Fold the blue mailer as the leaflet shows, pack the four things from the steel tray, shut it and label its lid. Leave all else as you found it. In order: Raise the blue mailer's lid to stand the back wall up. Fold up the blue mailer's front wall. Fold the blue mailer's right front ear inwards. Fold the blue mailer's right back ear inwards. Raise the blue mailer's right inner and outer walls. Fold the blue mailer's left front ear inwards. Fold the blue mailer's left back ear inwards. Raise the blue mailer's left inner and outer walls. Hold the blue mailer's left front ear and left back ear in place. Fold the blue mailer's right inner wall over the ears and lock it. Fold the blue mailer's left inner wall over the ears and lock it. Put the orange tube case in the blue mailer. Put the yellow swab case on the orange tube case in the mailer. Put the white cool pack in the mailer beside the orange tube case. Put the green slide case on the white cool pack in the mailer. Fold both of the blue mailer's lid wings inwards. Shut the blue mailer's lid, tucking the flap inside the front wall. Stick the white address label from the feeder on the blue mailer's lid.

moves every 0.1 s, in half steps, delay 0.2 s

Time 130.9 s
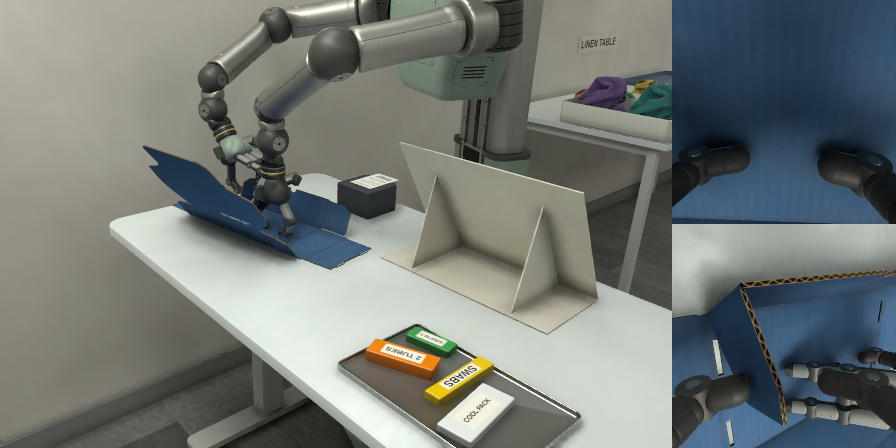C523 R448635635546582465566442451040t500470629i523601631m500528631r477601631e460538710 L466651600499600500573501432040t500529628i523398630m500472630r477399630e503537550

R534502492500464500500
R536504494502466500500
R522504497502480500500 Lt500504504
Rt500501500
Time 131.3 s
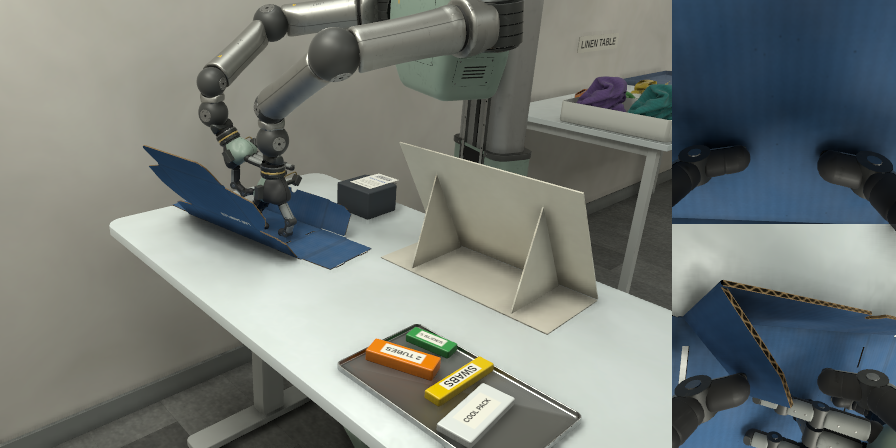C523 R455636634553582479577443471040t500470629i523601631m500528631r477600631e457536699 L466651600499600500573501432040t500529628i523398630m500472630r477399630e503537550

R502500500
Rt500501500
hold
hold
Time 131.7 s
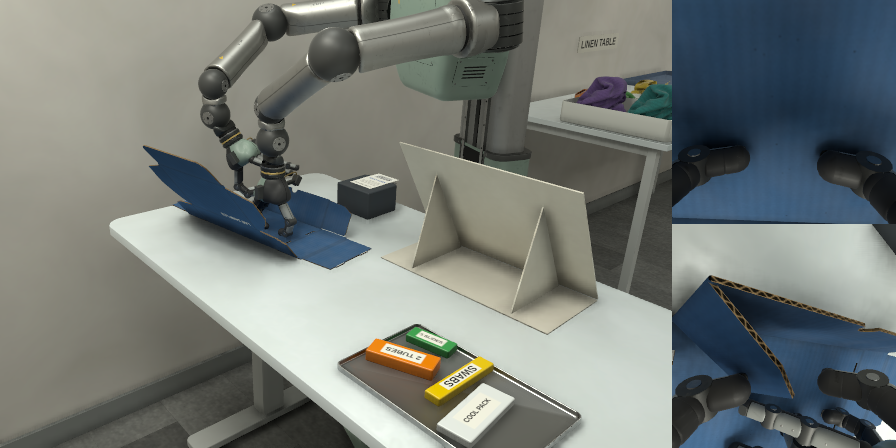C523 R458636634555582484579443478039t500471629i523601631m500528631r477600631e457535696 L466651599499600500573501432040t500529628i523398630m500472630r477399630e503537550

Lm500487508
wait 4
Lm500486507
Rt500500501
hold
hold
Rt500499500
hold
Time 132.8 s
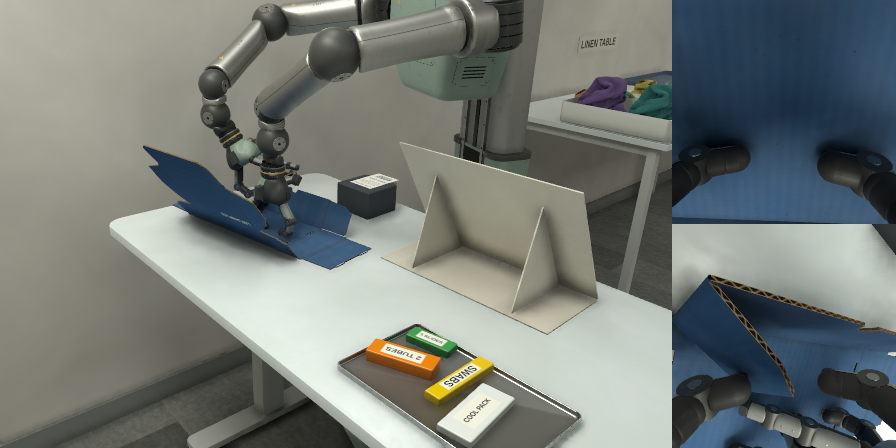C523 R458636634555582484579443477039t500471629i523601631m500528631r477600631e457535696 L466651600499600500573501432040t500529629i523398630m500472630r477399630e503537550

Lt500505503
Lm500485507
hold
hold
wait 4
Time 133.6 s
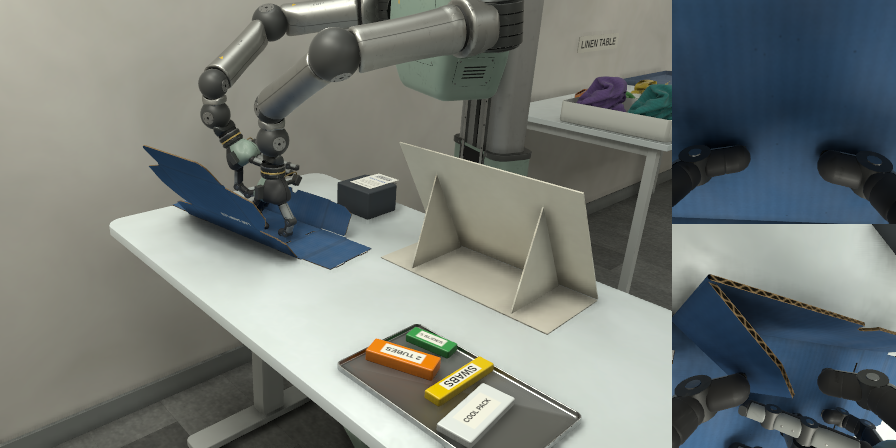C523 R458636634555582484579443477040t500470629i523601631m500528631r477600631e457535696 L466651600499600500573501432040t500529629i523398630m500472630r477399630e503537550

Rt500500499
hold
Lm500484507
hold
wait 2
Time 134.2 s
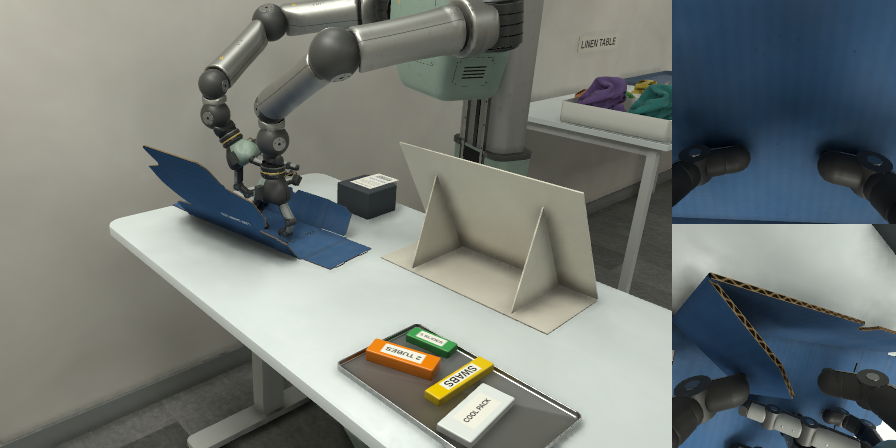C523 R458636634555582484579443477040t500470628i523601631m500528631r477600631e457535696 L466651600499600500573501432040t500529628i523398630m500472630r477399630e503537550

Rt500501501
hold
hold
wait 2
Lm500483507
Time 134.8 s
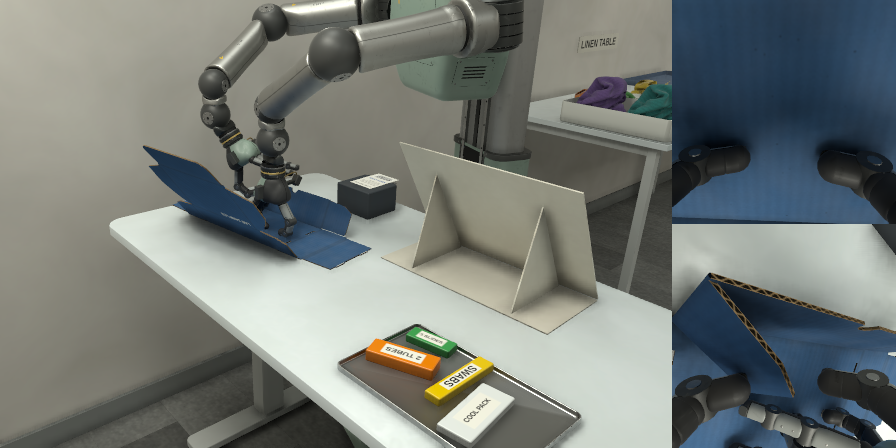C523 R458636634555582484579443477040t500471629i523601631m500528631r477600631e457535696 L466651600499600500573501432040t500529628i523398630m500472630r477399630e503537550

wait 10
Lm500482507
hold
Rt500500499
hold
R488500499500508498500
R468500500500520498500
R454500509500528500500e501500518 Lt500506504
R451498523500530500500t500499500
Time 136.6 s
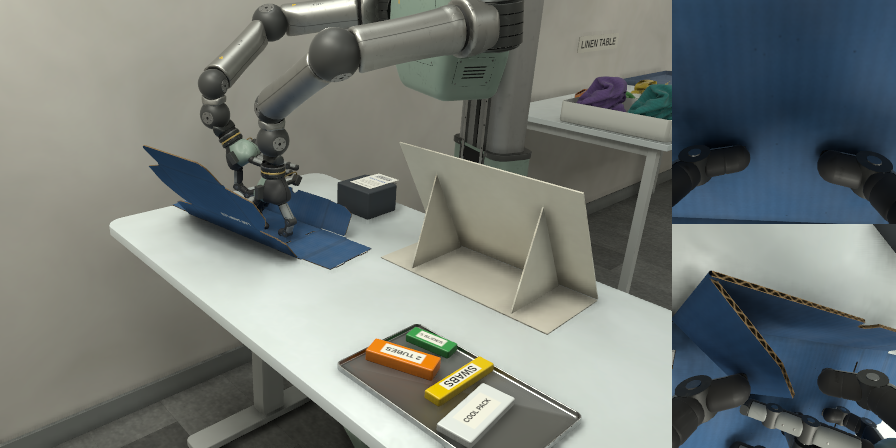C523 R457636634555582483578442476040t500471628i523601631m500528631r477600631e457536696 L466651599499600501573501432040t500529628i523398630m500472630r477399630e503537549

R454498535500524500500
R464500536500516500500t500500501 Lm500482506
R462500530500510498500
R455498515498504496500
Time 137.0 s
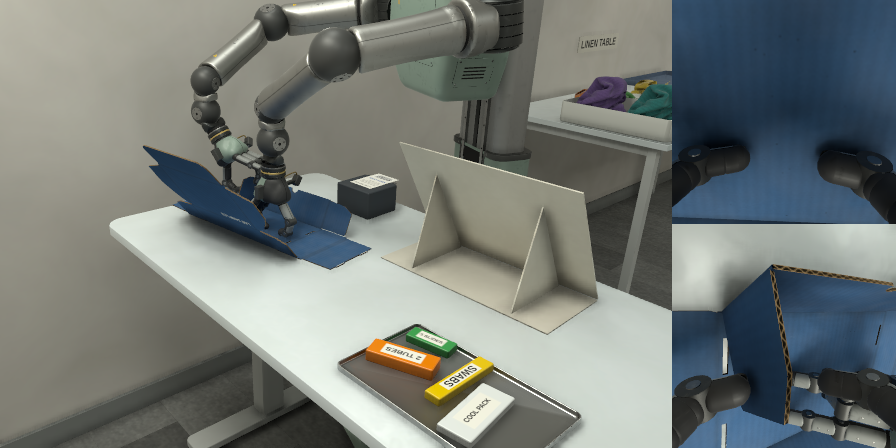C523 R446636638551582472571442461040t500470628i523601631m500528631r477600631e458536701 L466651599499600500573501432040t500529628i523398630m500472630r477399630e503537549

R448492503498500496500
R448490501
R448490503498500498500 Lm500482507
R446490503498500496500
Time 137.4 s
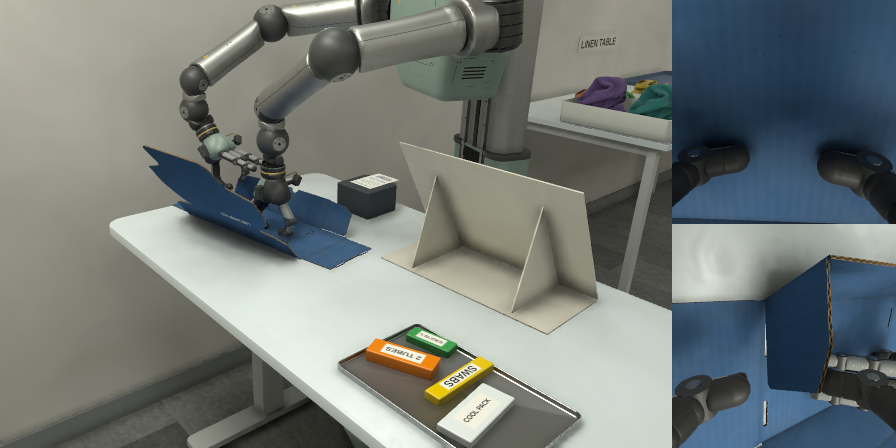C523 R437635642551580469568440458040t500470629i523601631m500528631r477600631e457536696 L466651599499600500573501432040t500529628i523398630m500472630r477399630e503537550

R458490500
R482492495
R498498500500500500500
L506526500
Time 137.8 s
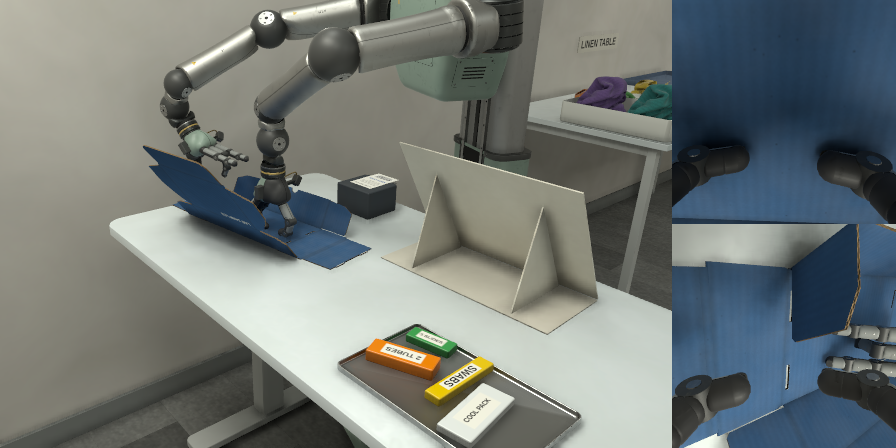C523 R425633643553578468567438459040t500470629i523601630m500528631r477600631e458538679 L466651599499600500573501432040t500529628i523398630m500472630r477399630e503537550

hold
R493506488498500504500
R476514473497502512500 Lt500507504
R466518462497502516500
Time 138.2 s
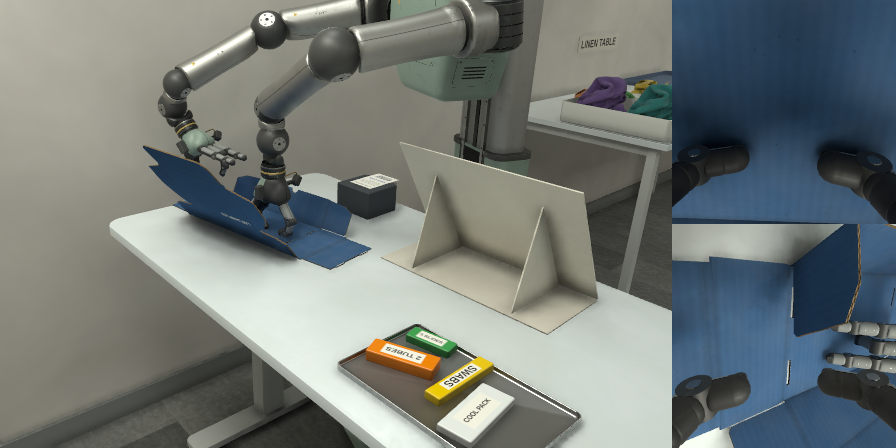C523 R425633643553578468567438459040t500470629i523601630m500528631r477600631e458539679 L466651599499600500573501432040t500529628i523398630m500472630r477399630e503537550

R466518458497502518500
R467518456497504518500
R468518460497504518500
R468518460495502520500
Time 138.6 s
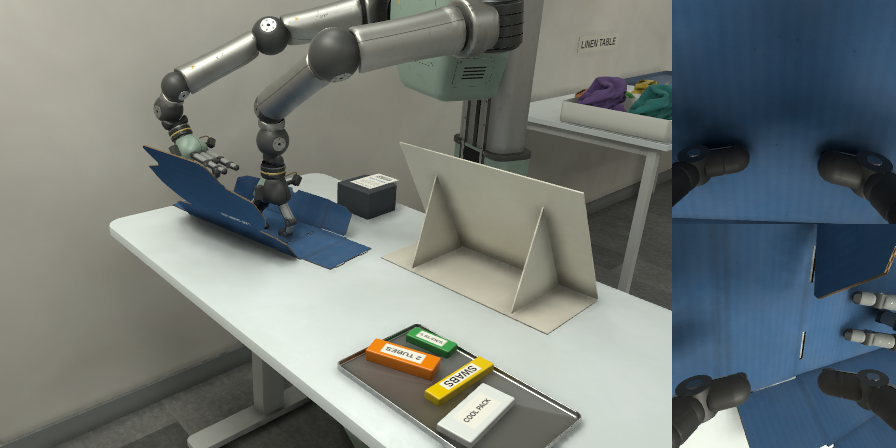C523 R418636635544583466573444460040t500470629i523601630m500528631r477600631e459542674 L466651599499600500573501432040t500529628i523398630m500472630r477399630e503537550

R468516460495502520500
R474518461497502516500
R482522467497502514500
R492520470493498512500
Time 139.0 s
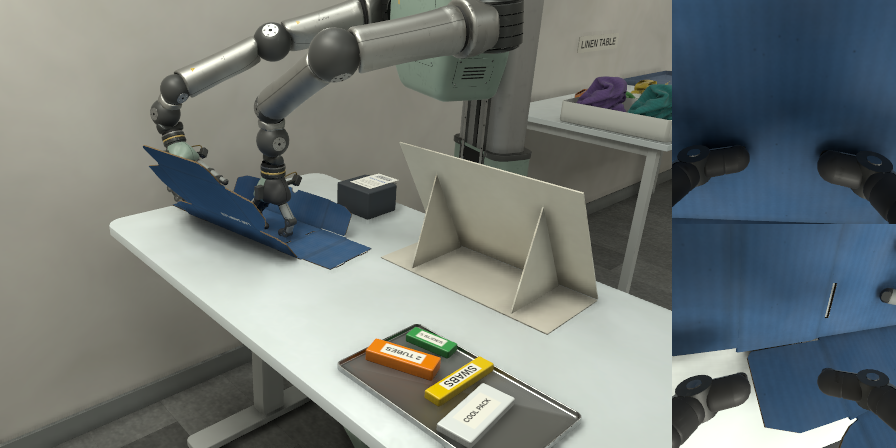C523 R410640626532587462579454460040t500470629i523601630m500528631r477600631e461546669 L466651599499600500573501432040t500529628i523398630m500472630r477399630e503538550

R504518472488492507500 Lm500481508
R516508473490488501500
R529502474494490496500
R527496480498496496500
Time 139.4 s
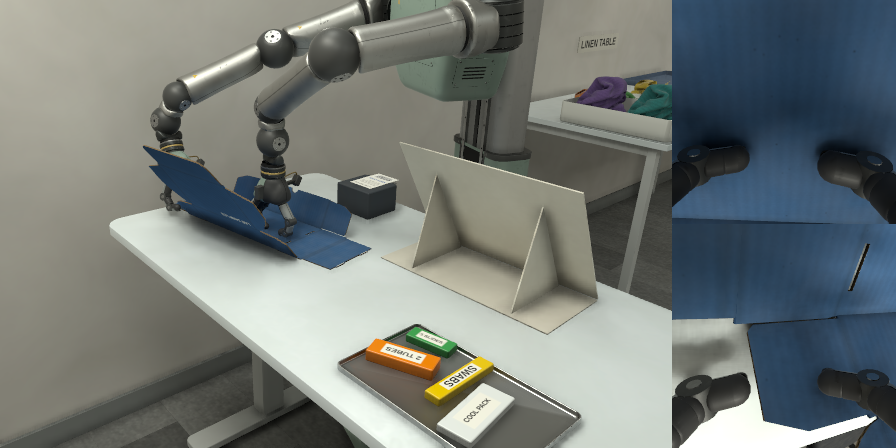C523 R408645619526587458584458465040t500470629i523601630m500528631r477600631e463550666 L466651599499600500573501432040t500529628i523398630m500472630r477399630e503538550

hold
R504498500
hold
hold
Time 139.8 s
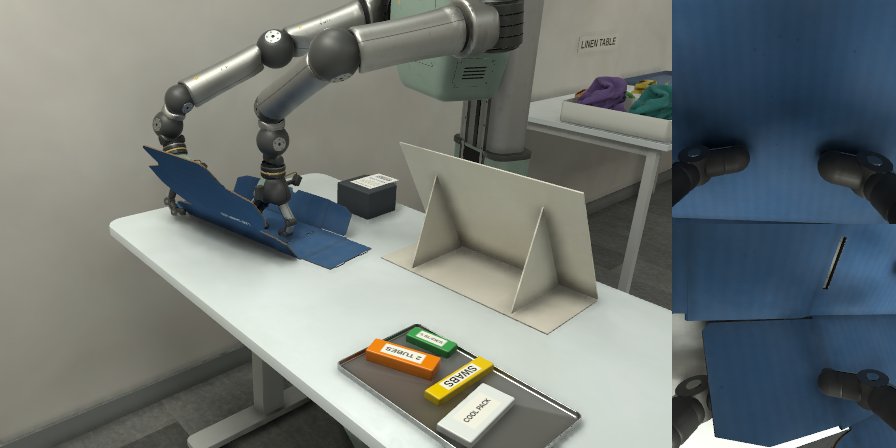C523 R413645615529585457584456469040t500470629i523601630m500528631r477600631e463549666 L466651599499600500573501432040t500530628i523398630m500472630r477399630e503538550

hold
hold
R504500502 Lm500482508
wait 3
R508490506502498496500
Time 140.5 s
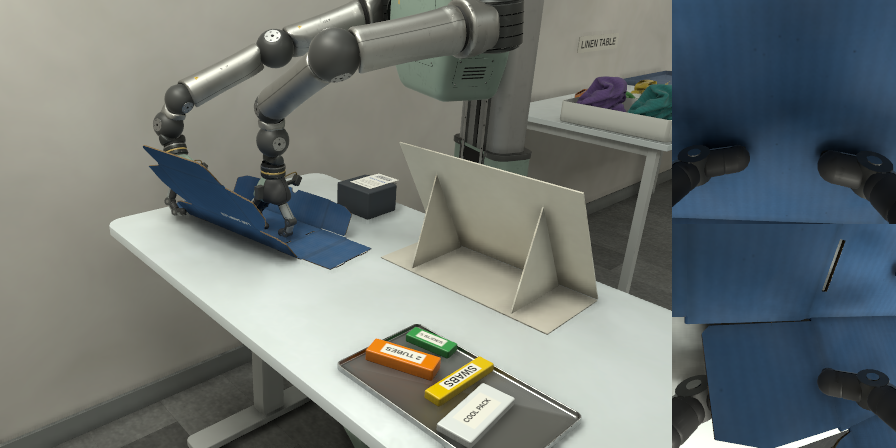C523 R413645615530585457584456469040t500470629i523601630m500528631r477600631e463549667 L466651600499600500573501432040t500530628i523398630m500472630r477399630e503538550

R513480511502498492500e498492498
R511478513502498492500
R511480513502498492500
R517482513502498494500
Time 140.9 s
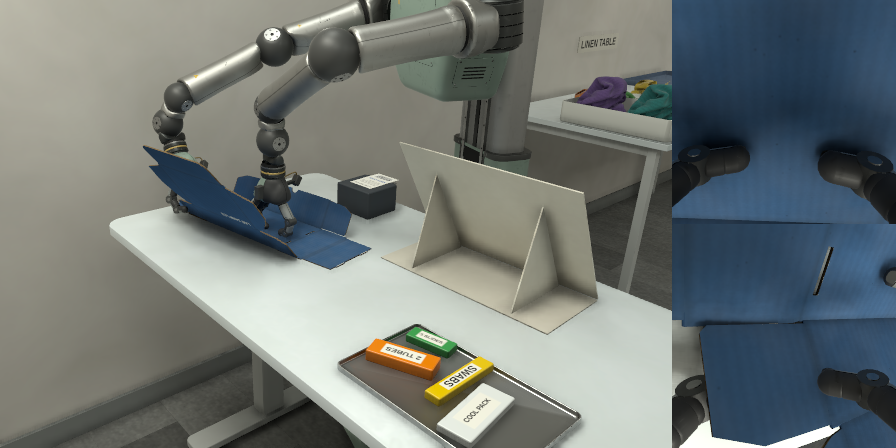C523 R414643616532585458583453470040t500470629i523601630m500528631r477600631e463548667 L466651600499600500573501432040t500530628i523398630m500472630r477399630e503537550

R519482511502496494500
R520482507502496492500t500500499
R522484505502498492500
R522486503502498494500
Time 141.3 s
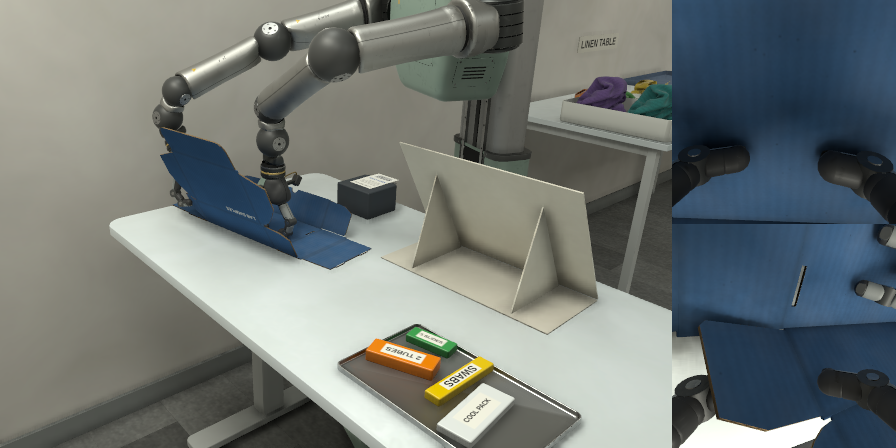C523 R416639619537584459581450471040t500470629i523601630m500528631r477600631e461544669 L466651600499600500573501432040t500530628i523398630m500472630r477399630e503537550

R522486503502496494500t500501499
R524488501502496494500t500502499
R526488499502498494500
R528488496502498494500
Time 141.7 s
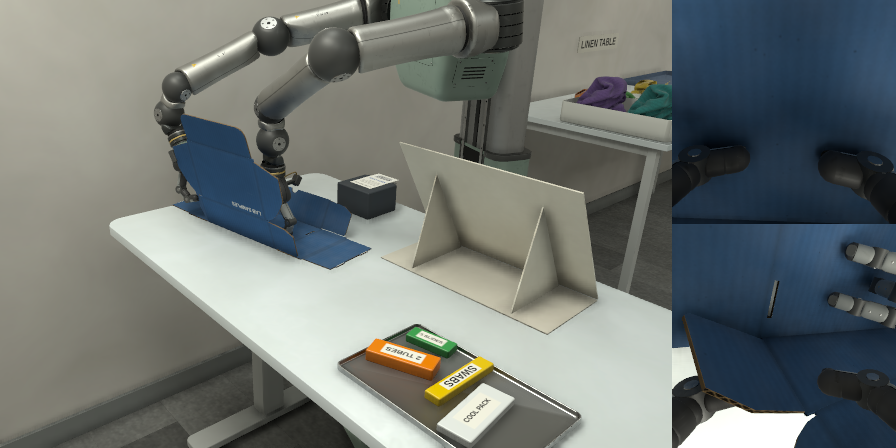C523 R421635620542582461579446472041t500469629i523601630m500528631r477600631e460542671 L466651600499600500573501432040t500530628i523398630m500472630r477399630e503537550

R528490494502498494500 Lt500506505m500481508
R526494493502498494500t500503500
R525496489502498496500
R527496486502498496500
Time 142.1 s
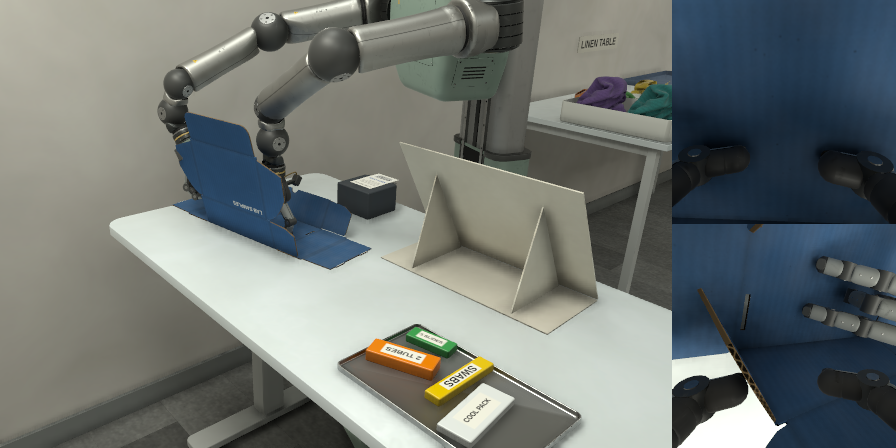C523 R427633619547580463577443473041t500469629i523601630m500528631r477600631e459539674 L466651600499600500573501432040t500530628i523398630m500472630r477399630e503537550

R525498487500498496500
R521502485498498494500
R521506483498500494500t500502499
R521506483498500494500
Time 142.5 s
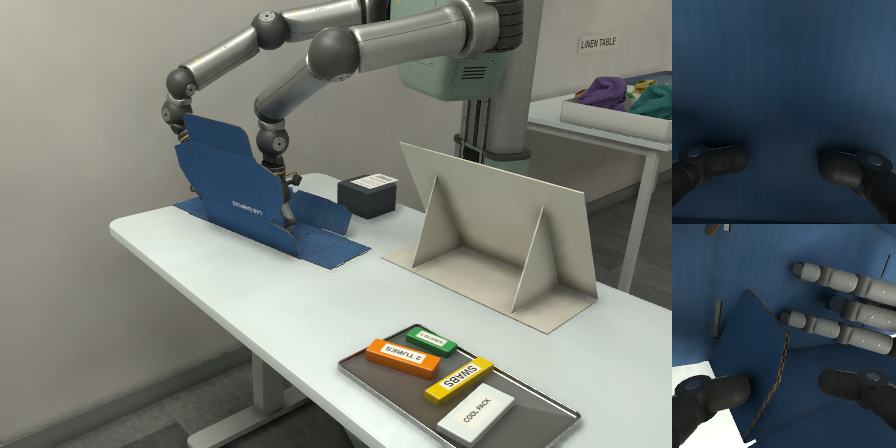C523 R432632617549579464576441474040t500470629i523601630m500528631r477600631e459539674 L466651599499600500573501432040t500530629i523398630m500472630r477399630e503537550

R517504485498500494500
R511502489
hold
Rt500500501 Lt500507504
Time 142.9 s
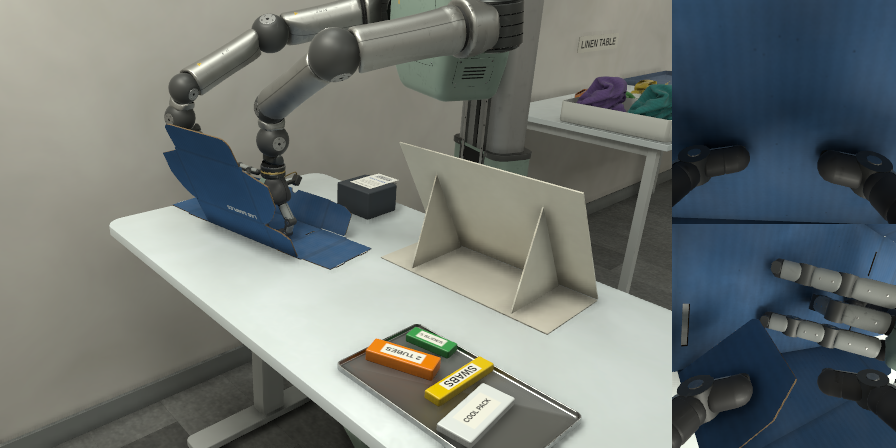C523 R436633614553576463573437475038t500472628i523601630m500528631r477600631e459540673 L466651599499600500573501432040t500529629i523398630m500472630r477399630e503537550

hold
Rt500499501
hold
Rt500498501
R500502500
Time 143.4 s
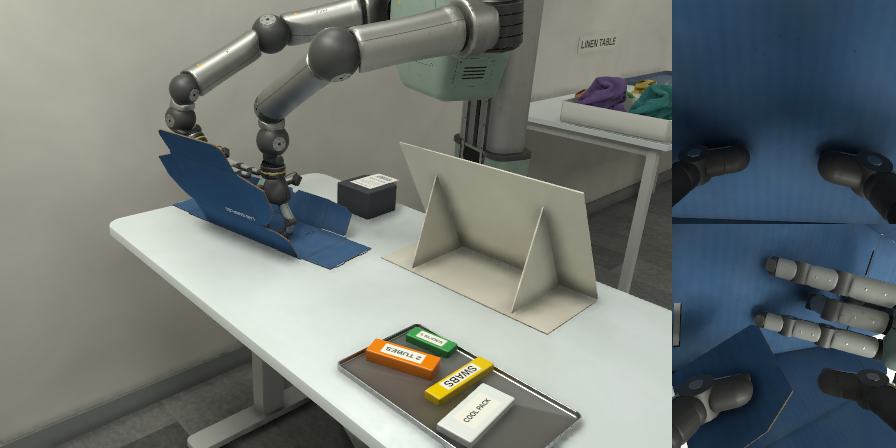C523 R436634613553576463573437475038t500472629i523601630m500528631r477600631e459541673 L466651600499600500573501432040t500530629i523398630m500472630r477399630e503537550

hold
hold
R502500498t500499500
hold
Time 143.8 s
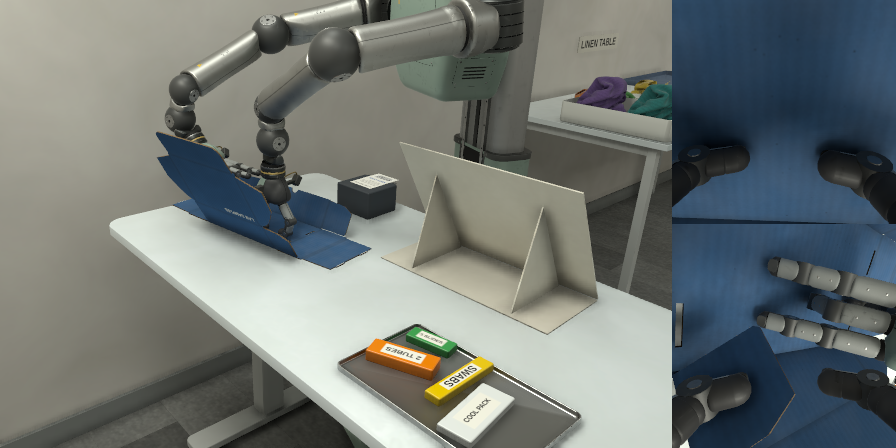C523 R436634613553576463573437475039t500471629i523601630m500528631r477600631e460541672 L466651600499600500573501432040t500530629i523398630m500472630r477399630e503537550

R504500494498500498500t500499500
R505500488492502494500t500499500
R507502484490504493500 Lt500506504
R505500486491510488500
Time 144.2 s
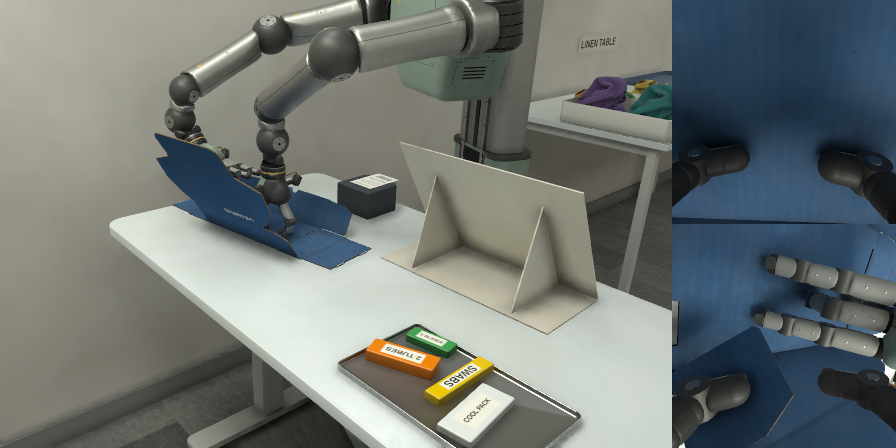C523 R436634612554575462572435476040t500470629i523601630m500528631r477600631e460541672 L466651600499600500573501432040t500530629i523398630m500472630r477399630e503537550

R501500486497516486500
R497502488503522484500
R497500488503522484500
R499500488503524484500e511524481
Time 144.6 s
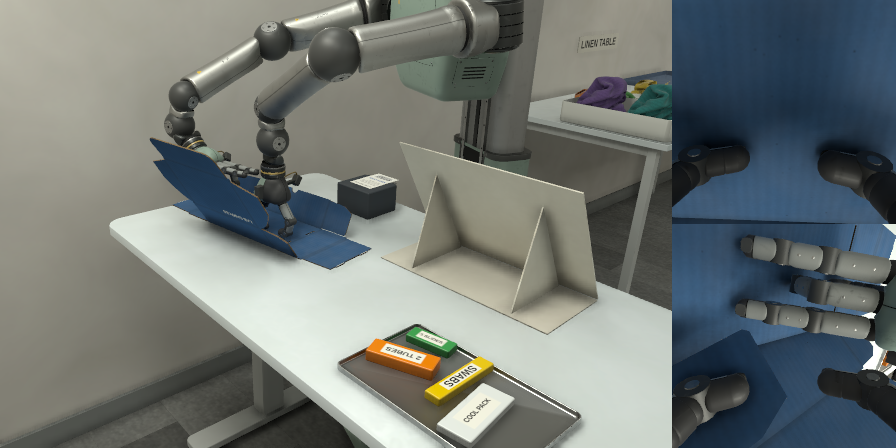C523 R437634609557568454564428472041t500470629i523601630m500528631r477600631e461545671 L466651600499600500573501432040t500530629i523398630m500472630r477399630e503537550

R501502490503518488500
R502502494502508494500
Rt500501500 Lt500506503
Lm500481507
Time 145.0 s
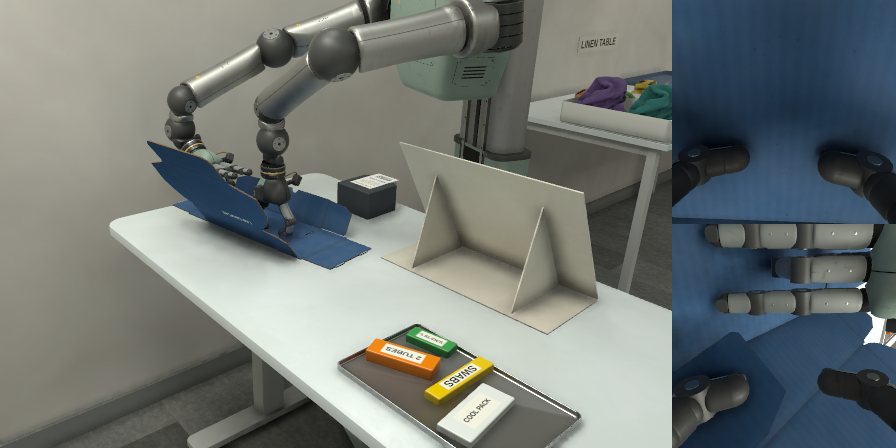C523 R436634606556564447551423462041t500470629i523601630m500528631r477600631e463549668 L466651599499600500573501432040t500530629i523398630m500472630r477399630e503537550

hold
R500496508502498500500
R497492524504496504500
R494490534506494506500
R490492535508492506500
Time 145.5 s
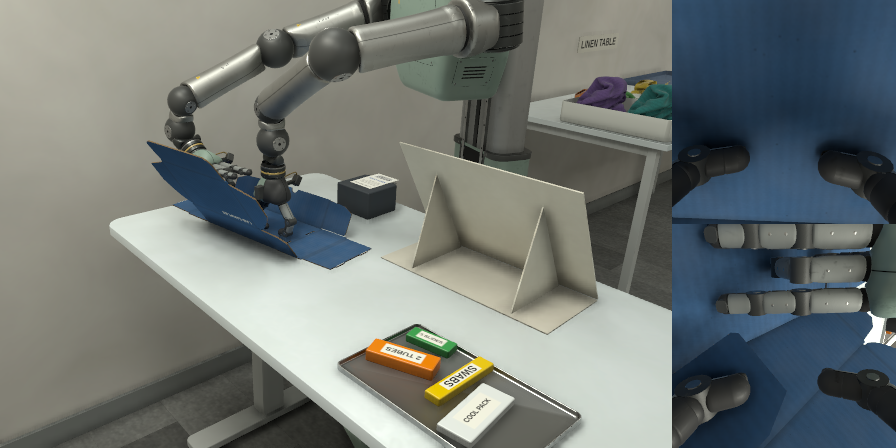C523 R436634607556564448551423461040t500470629i523601630m500528631r477600631e463549668 L466651600499600500573501432040t500530628i523398630m500472630r477399630e503537550

R486494531508490508500 Lt500506504
R482496527510490507500t500500501
R477502523510492507500
R475506519510490507500t500499500
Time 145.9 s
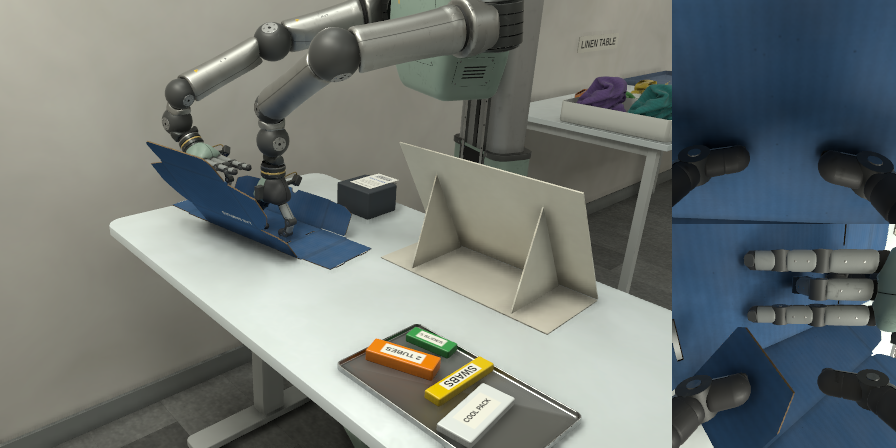C523 R434632614556569453556427460040t500471629i523601630m500528631r477600631e461545670 L466651600499600500573501432040t500530628i523398630m500472630r477399630e503537550

R473506524508492508500t500500499
R476500531508496508500
R479494547506500508500
R484484563504502506500
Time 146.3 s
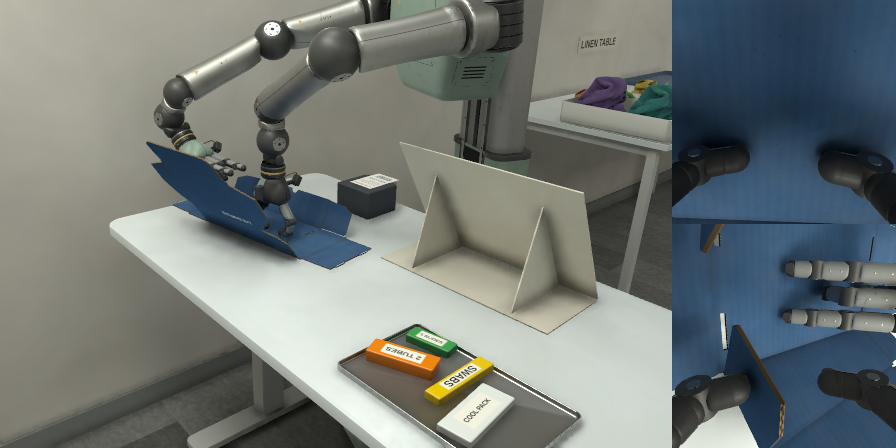C523 R428633620554575464564434459040t500470629i523601630m500528631r477600631e462544665 L466651600499600501573501432040t500530628i523398630m500472630r477399630e503537550

R486480571504504504500
R486478569504506504500
R494488566504506506500
R508502566504506506500
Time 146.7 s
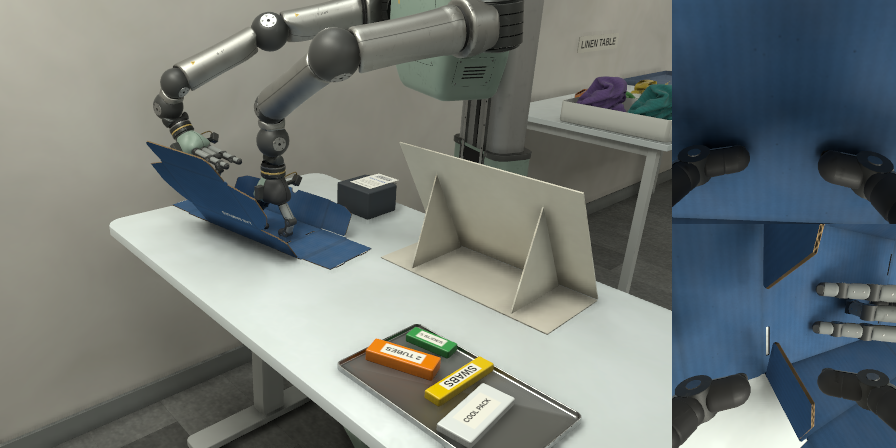C523 R423630632550579466566439456040t500471628i523601630m500528631r477600631e459538674 L466651600499600500573501432040t500530628i523398630m500472630r477399630e503537550

R516510569504508504500
R520514567504508504500
R518514567506508504500
R516514569506508506500
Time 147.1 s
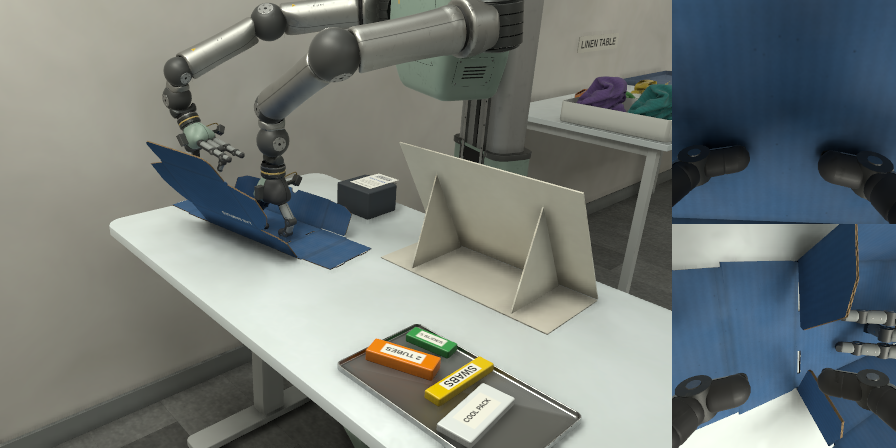C523 R423630648545582466566443451040t500471628i523601630m500528631r477600631e457534692 L466651600499600500573501432040t500530628i523398630m500472630r477399630e503537550

R514520561504508506500
R511528551504506504500 Lt500505504
R506536538504506504500
R503542526504506504500
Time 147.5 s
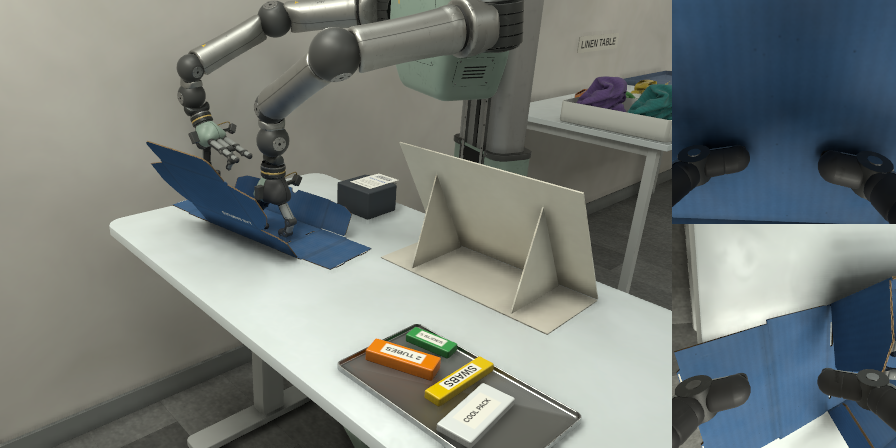C523 R426634662540585466565448445040t500471628i523601630m500528631r477600631e460534711 L466651600499600500573501432040t500530628i523398630m500472630r477399630e503537550

R503536514502504504500
R500516504
hold
hold
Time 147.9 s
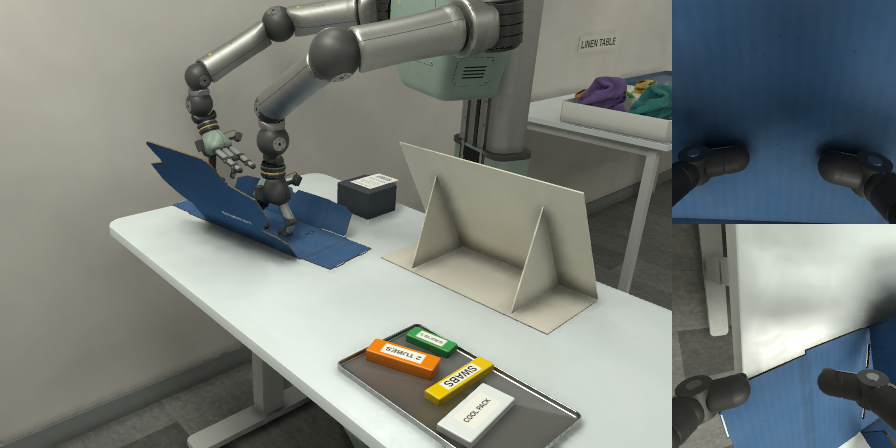C523 R427642669536587467564451441040t500471628i523601630m500528631r477600631e461538716 L466651600499600500573501432040t500530628i523398630m500472630r477399630e503537550

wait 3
R500498498
hold
hold
R500500498
hold
R502502498
R502506498
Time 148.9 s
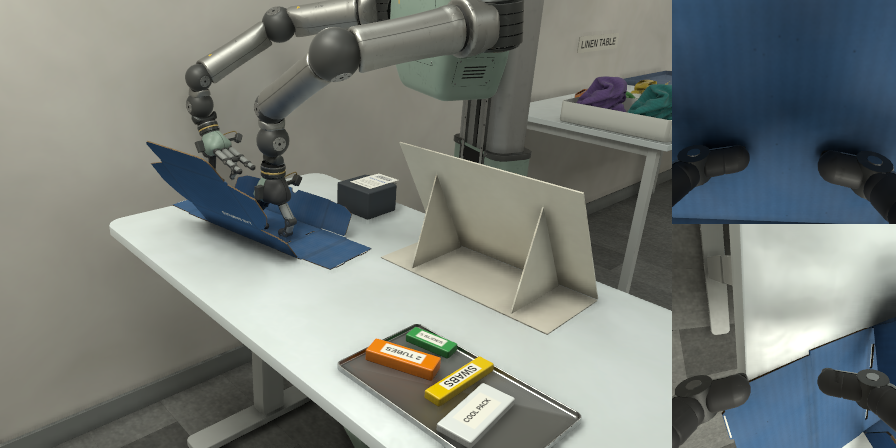C523 R427642669536587467564451441040t500471628i523601630m500528631r477600631e461538716 L466651599499600500573501432040t500530628i523398630m500472630r477399630e503537550

R500510498500502498500
R500510498
R500510498 Lt500505505
R500510500
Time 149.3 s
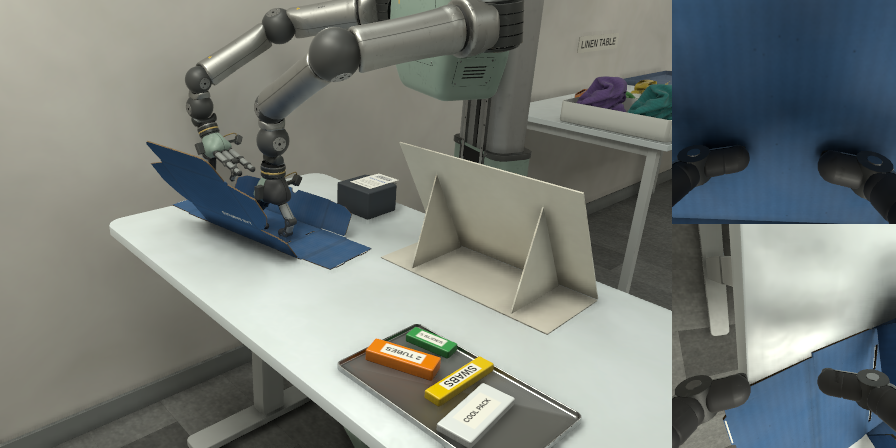C523 R427644669536587466563451440040t500471628i523601630m500528631r477600631e461539715 L466651599499600500573501432040t500530628i523398630m500472630r477399630e503537550

R500510500500502500500
R500510500
R500510500
R500510498500502500500 Lm500482507
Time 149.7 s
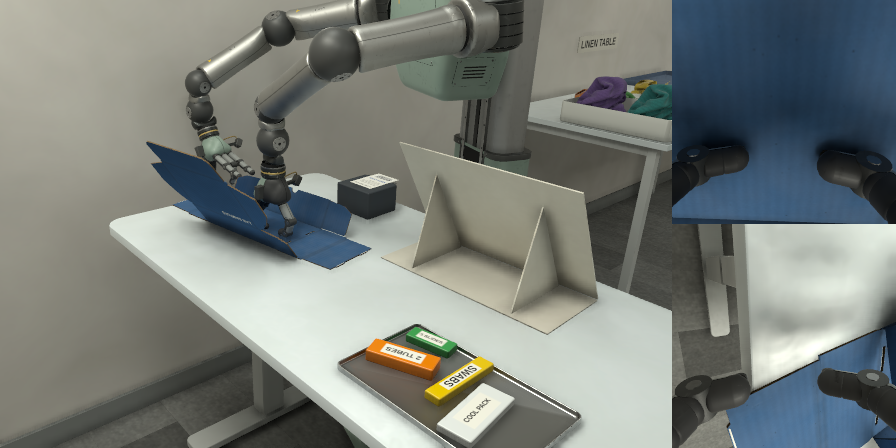C523 R427646669536587466563450440040t500471628i523601630m500528631r477600631e461541714 L466651599499600500573501432040t500529629i523398630m500471630r477399630e503537550

R500510498500502498500 Lt500506504m500482508
R498510498
R498512496
R500512498500502500500 Lm500483508
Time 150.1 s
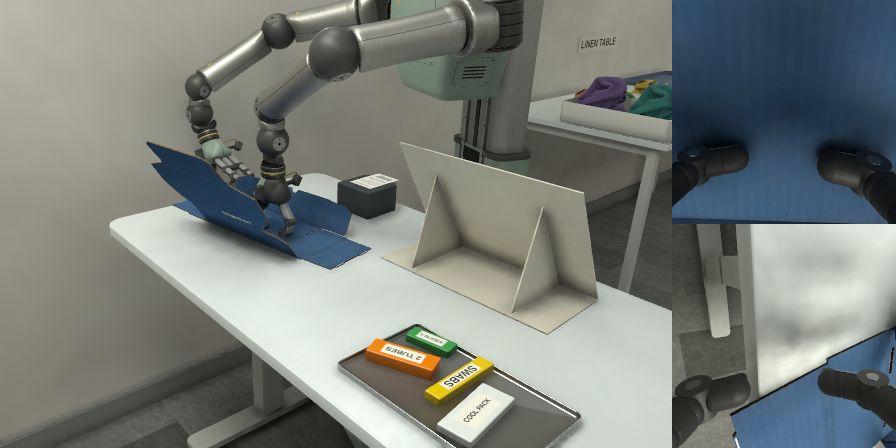C523 R426649669536586465562450439040t500471628i523601630m500528631r477600631e461542712 L466651599499600500573501432040t500529629i523398630m500471630r477399630e503537550

R500510498
R498510498
R500510496
R498508494500502500500
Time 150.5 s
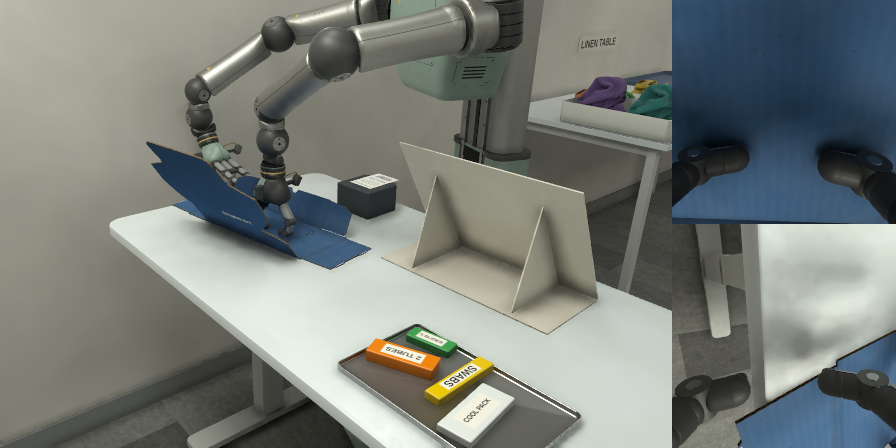C523 R426651668536586465561450439040t500471628i523601630m500528631r477600631e461544710 L466651600499600500573501432040t500530629i523398630m500472630r477399630e503537550

R496504492
R493500490500500500500
R493498490
R491498490
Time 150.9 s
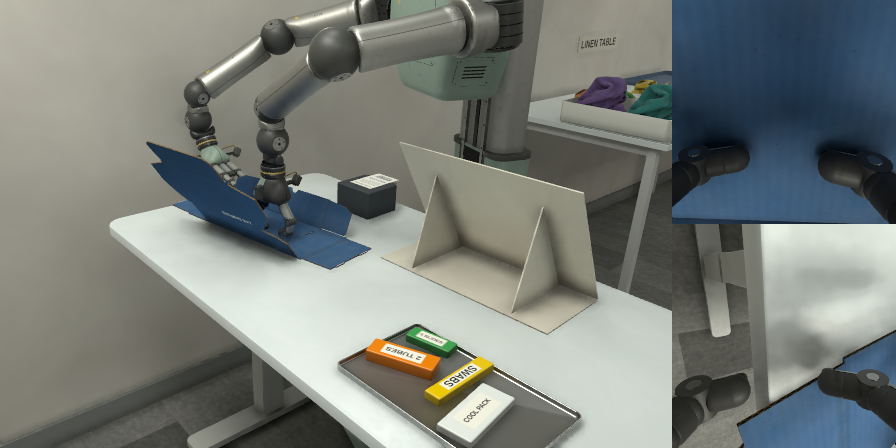C523 R425653667536586464561449439040t500471628i523601630m500528631r477600631e461546708 L466651600499600500573501432040t500530629i523398630m500472630r477399630e503537550

R491500490
R493500490
R493500490
R491502490
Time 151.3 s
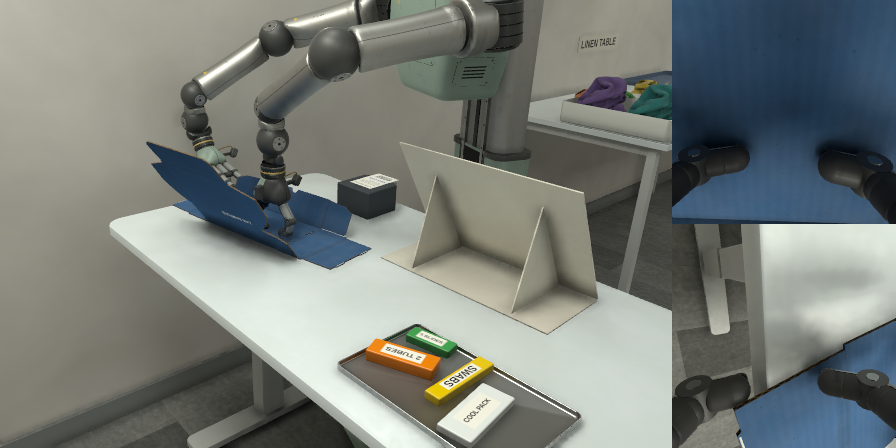C523 R423653665536586464561449439040t500471628i523601630m500528631r477600631e460547704 L466651600499600500573501432040t500530629i523398630m500472630r477399630e503537550

R493502490 Lt500505503
R494500492
R494500492
L508524498
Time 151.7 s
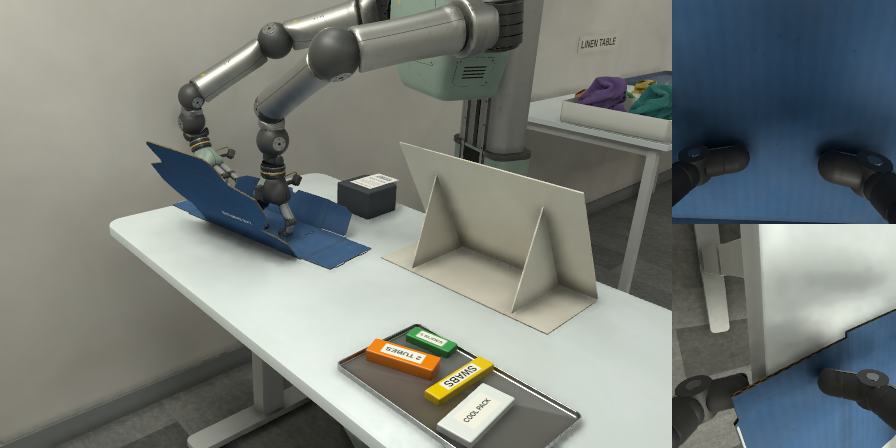C523 R421653664536586464561449439040t500471628i523601630m500528631r477600631e460548700 L466651600499600500573501432040t500530629i523398630m500472630r477399630e503537550

hold
hold
hold
R502498498
hold
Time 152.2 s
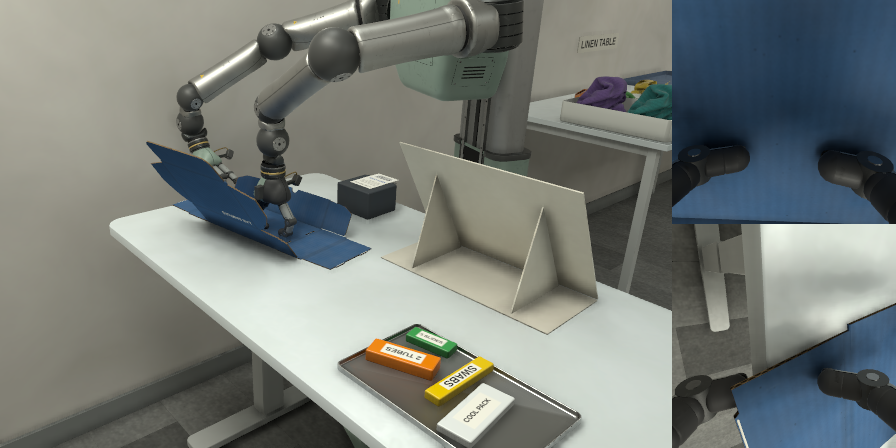C523 R420653663536586464561449439040t500471628i523601630m500528631r477600631e460548697 L466651600499600500573501432040t500530628i523398630m500472630r477399630e503537549

R504498498
hold
hold
R502486496498500498500
R504472492496500498500
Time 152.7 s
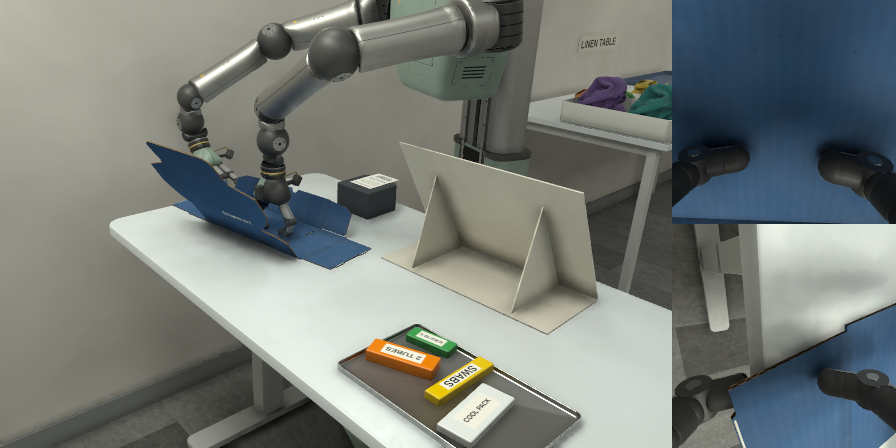C523 R421653663536586465561449439040t500471628i523601630m500528631r477600631e460548698 L466651600499600500573501432040t500530628i523398630m500472630r477399630e503537549

R503470488496500498500 Lm500482507
R505472488498500496500 Lt500504503
R505472482498498496500t500500501
R503474482498496496500
